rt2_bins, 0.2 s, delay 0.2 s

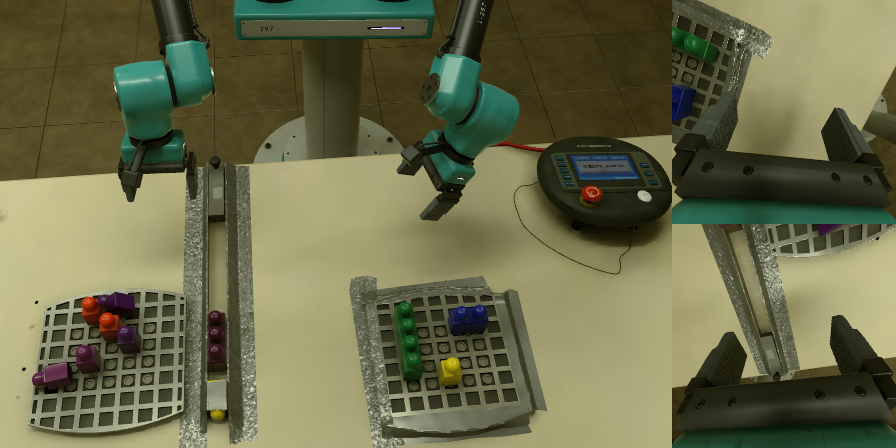R 765 -308 201, 27 1 -96, 4 -100 0, 94. L 761 134 181, 16 -48 -87, -95 -31 0, 94. Camera 1503 -39 1168, -56 2 -83, 2 100 1

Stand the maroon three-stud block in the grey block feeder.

0 128 128 128 128 129 128 1 128 128 128 128 128 128 0
